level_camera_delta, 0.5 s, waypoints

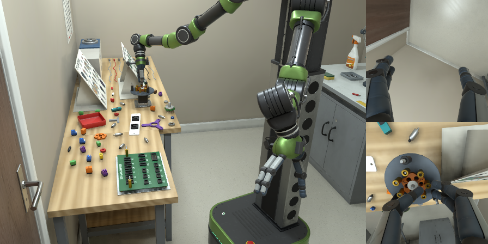R -243 715 2050, -1 100 7, -19 -7 98, 16, tips 0 -16 145, 12 17 146, -12 17 146. L 263 564 764, -15 88 -46, 87 33 35, 126, tips 0 75 145, 12 -74 147, -12 -74 147. Base. Camera 1654, 0 43 90, 100 -1 0

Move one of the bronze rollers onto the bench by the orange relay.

R500507500500500500501t500500500i500500500m500500500 L500500500
